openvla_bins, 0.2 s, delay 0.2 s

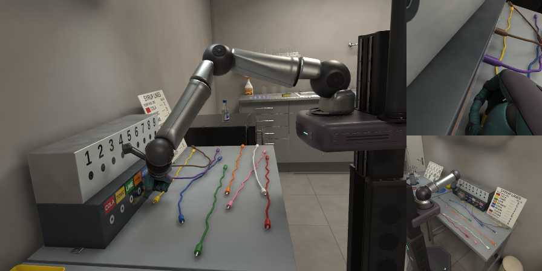R -183 202 992, -34 90 27, 18 -22 96, 0, tips 18 41 107, 19 50 108, 7 45 64, -10 43 57, -22 42 52. Base. Camera 416, -7 -97 -21

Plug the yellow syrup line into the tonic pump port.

145 133 125 128 128 128 0 128 128 128 128 128 128 128 128 128 128 128 128 128 128 128 128 128 128
